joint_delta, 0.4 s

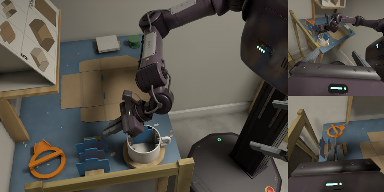R joints 54 35 -65 99 -63 -82 -38, 611 -177 136, 75 -35 -57, -42 -91 0, 7. L joints -16 78 45 137 -62 42 -86, 355 160 363, 15 -83 -53, -91 -33 27, 110. Torso joints 730. Camera 808 313 903, -37 -54 -76, -83 56 1

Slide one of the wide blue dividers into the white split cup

R559511437465550555485502 L500499501501499500500500
